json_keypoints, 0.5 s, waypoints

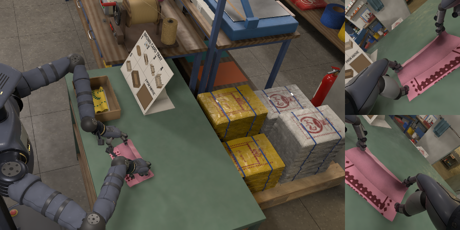R 558 -142 887, 3 3 -100, 92 39 4, 59, tips 16 25 125, 21 100 126, 4 100 125, -10 40 66, -21 39 59. L 501 45 887, 6 -1 -100, -99 -12 -6, 53, tips 15 -32 124, 21 -100 125, 4 -100 126, -10 -41 64, -21 -39 58. Base. Camera 245 -1033 2270, 31 62 -72, 93 -34 11
{"right": {"points": [554.2, -146.4, 1007.3, 521.3, -157.9, 885.8, 594.4, -127.0, 889.0], "thumb": [16.2, 25.4, 125.0], "index": [20.7, 99.7, 125.8], "middle": [3.9, 100.0, 125.4], "ring": [-9.8, 40.4, 65.8], "little": [-21.4, 39.1, 59.5]}, "left": {"points": [494.1, 46.3, 1006.9, 465.2, 40.4, 885.1, 537.2, 49.2, 889.2], "thumb": [15.3, -32.2, 124.3], "index": [21.0, -100.1, 125.2], "middle": [4.1, -99.5, 125.5], "ring": [-9.5, -40.8, 64.4], "little": [-21.2, -39.2, 58.2]}, "base": [0.0, 0.0, 0.000]}

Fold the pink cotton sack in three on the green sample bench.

{"right": {"points": [556.3, -147.1, 1003.3, 523.5, -158.5, 881.8, 596.0, -127.8, 884.9], "thumb": [16.5, 25.7, 124.7], "index": [20.7, 98.7, 125.3], "middle": [3.9, 100.2, 125.4], "ring": [-9.7, 40.5, 65.9], "little": [-21.4, 39.0, 59.2]}, "left": {"points": [494.8, 45.5, 1004.8, 467.0, 39.7, 882.7, 539.2, 48.5, 887.6], "thumb": [15.4, -31.9, 124.4], "index": [20.9, -99.2, 125.5], "middle": [4.1, -99.7, 125.5], "ring": [-9.5, -40.8, 64.5], "little": [-21.0, -39.3, 58.3]}}
